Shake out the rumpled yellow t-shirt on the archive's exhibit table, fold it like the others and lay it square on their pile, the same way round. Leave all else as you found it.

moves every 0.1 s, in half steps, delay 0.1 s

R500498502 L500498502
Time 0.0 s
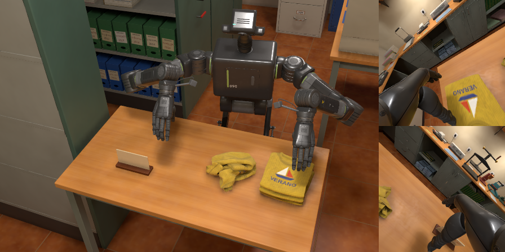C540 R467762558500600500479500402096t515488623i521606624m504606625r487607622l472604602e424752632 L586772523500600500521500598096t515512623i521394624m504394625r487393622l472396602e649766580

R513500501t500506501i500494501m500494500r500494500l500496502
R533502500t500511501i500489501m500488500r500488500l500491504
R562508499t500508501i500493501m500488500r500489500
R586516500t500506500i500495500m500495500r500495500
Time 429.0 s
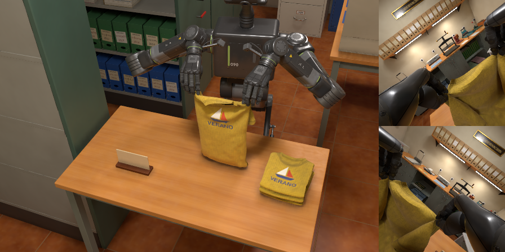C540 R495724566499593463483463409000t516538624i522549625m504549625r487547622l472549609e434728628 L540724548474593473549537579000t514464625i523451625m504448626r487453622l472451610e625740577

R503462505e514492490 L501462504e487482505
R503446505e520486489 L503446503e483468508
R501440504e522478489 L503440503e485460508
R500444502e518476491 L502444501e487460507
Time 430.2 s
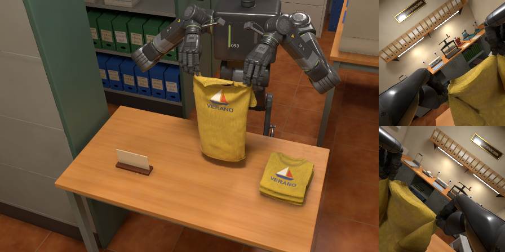C540 R495703566500593463483463409000t516538624i522549625m504549625r487547622l472549609e443719624 L540703548474593473549537579000t514464625i523451625m504448626r487453622l472451610e619725580

hold
hold
hold
hold
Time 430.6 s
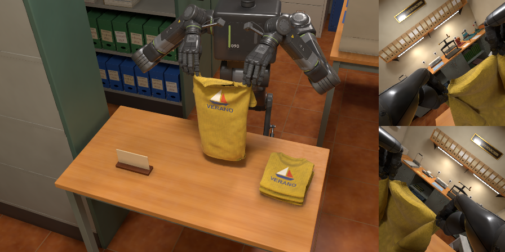C540 R495703566500593463483463409000t516538624i522549625m504549625r487547622l472549609e443719624 L540703548474593473549537579000t514464625i523451625m504448626r487453622l472451610e618725580

hold
hold
hold
hold
hold
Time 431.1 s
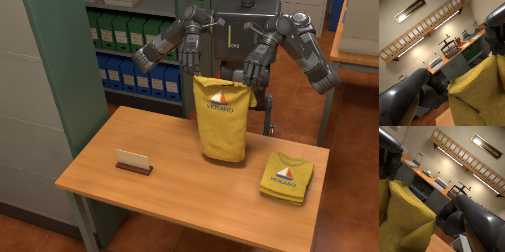C540 R495703566500593463483463409000t516538624i522549625m504549625r487547622l472549609e443719624 L540703547474593473549537579000t514464625i523451625m504448626r487453622l472451610e618725580

hold
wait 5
R495496505501498504500 L503496503498502499500
R489494507502496508500e484484512 L503494503497502495500
R478490511503494512500e469470526 L505492503494504491500
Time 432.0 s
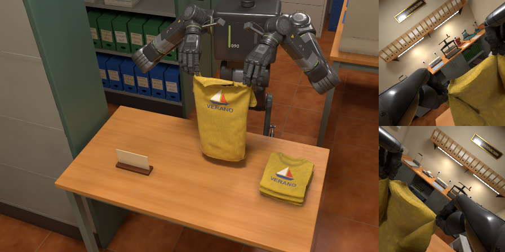C540 R494703567498593463484463408000t516538624i522549625m504549625r487547622l472549609e442718625 L540703548475593472550537578000t514464625i523451625m504448626r487453622l472451610e619724580

R471490515501494514500e461462536 L507492502493506487500
R465488517502492516500e457464543 L509490502490508486500
R465490519502490518500 L509490502490510484500
R463490517505490519500 L510490500488510484500t504471488i496516493m501509495
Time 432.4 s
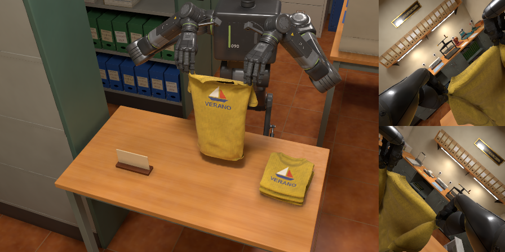C540 R490702569492593464491463407000t516538624i522549625m504549625r487547622l472549609e436713630 L541702548480593469555536575000t514464625i523451625m504448626r487453622l472451610e619722580

R465492517504490517500 L512494497490510484500t504467484i496519491m501511494
R470492513501492514500m501487492 L512494497491510488500t505463482i495521490m501512494
R478494511501494512500 L510494498494508491500t506460478i495524488m501513493
R487496507502496508500 Lt507457475i496526486m501514492
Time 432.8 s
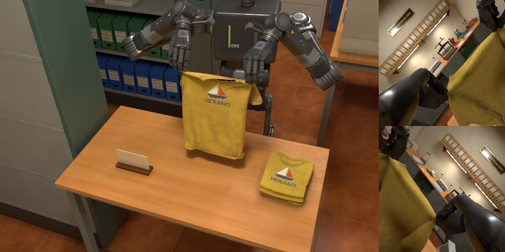C540 R483700571484592465502465407000t516539624i522550626m504548625r487547622l472549609e431711636 L542701547487592464565535568000t515462625i522449626m504449627r487453622l472451610e620719580

R493498506 Lt507456473i495528485m501515491
hold
hold
hold
